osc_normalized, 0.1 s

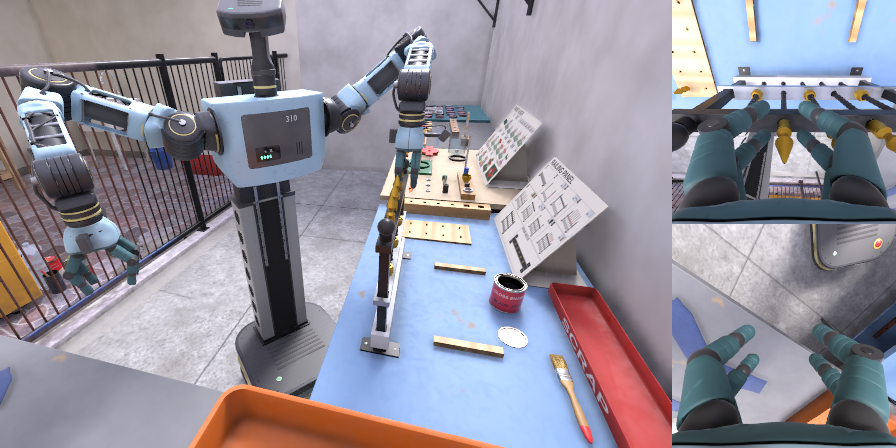R 272 -459 222, 0 0 -100, 18 98 0, 59, tips 19 -38 131, 19 37 131, -19 37 131, -19 -37 131. L 396 218 324, 0 -1 -100, 68 -73 1, 29, tips 18 23 131, 19 -22 131, -19 -23 131, -19 23 131. Base. Camera 970 -341 618, -76 45 -47, 53 85 -3

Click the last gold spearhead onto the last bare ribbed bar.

[0.000, 0.000, 0.000, 0.000, 0.000, 0.000, -0.06, 0.000, 0.000, 0.000, 0.000, 0.000, 0.000, 0.000, 0.000, 0.000, 0.000, 0.000, 0.000, 0.002, -0.002, 0.081, 0.000, 0.000, 0.000, 0.47, 0.000, 0.000, 0.000, 0.000, 0.000, 0.000, 0.000, 0.000, 0.000, 0.000, 0.000, 0.000, 0.000, 0.000, 0.000]
